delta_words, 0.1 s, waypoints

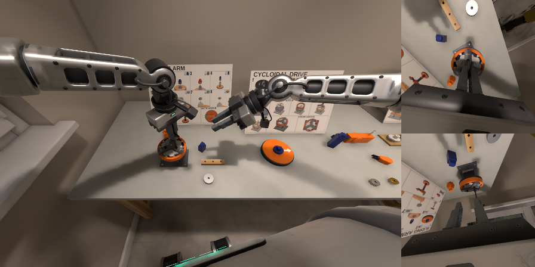R 52 323 328, -77 64 1, -1 0 -100, 28. L -96 353 305, 0 100 0, -68 0 -74, 5. Base. Head -14 49. Camera 530, 0 75 66, 100 0 0

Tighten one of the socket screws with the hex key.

R right 0 tipright 1 L down 1 near 1 cw 39 close 4 B500500500 E502500
